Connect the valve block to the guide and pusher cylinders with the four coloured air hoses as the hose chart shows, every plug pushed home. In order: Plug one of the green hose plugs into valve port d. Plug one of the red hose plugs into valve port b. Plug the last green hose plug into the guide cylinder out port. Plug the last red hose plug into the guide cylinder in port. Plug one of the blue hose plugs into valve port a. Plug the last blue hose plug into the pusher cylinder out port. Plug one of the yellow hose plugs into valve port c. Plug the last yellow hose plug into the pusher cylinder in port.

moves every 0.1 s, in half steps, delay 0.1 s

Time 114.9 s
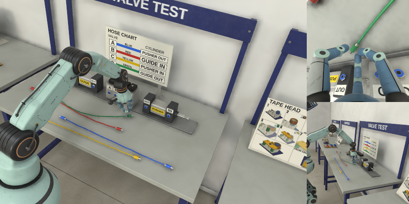C537 R488748556520598505479500598017t500468646i508504647m493504647e436638493

R502508501500488503500
R502504501502494501500
hold
hold
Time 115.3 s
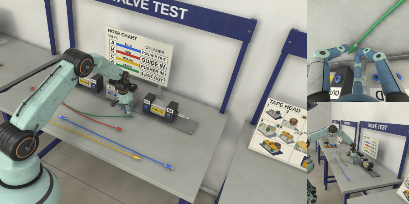C537 R489750557518598507471498596017t500468646i508504647m493504647e437638493

hold
R500504500
R500506500
R503510500
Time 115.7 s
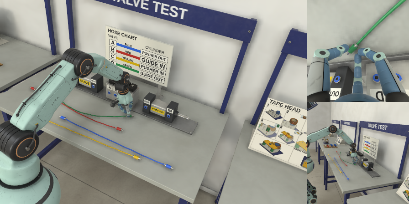C537 R489750556518598507471498596017t500468646i508504647m493504647e437639493

R503512500
R501514498
R501514498
R501510498500502500500
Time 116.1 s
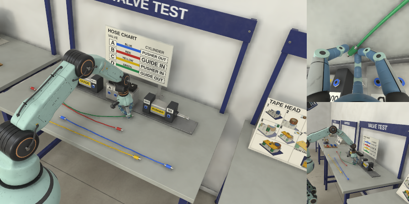C537 R489753556518598507471498596017t500468646i508504647m493504647e438640494

R502508501
hold
hold
hold
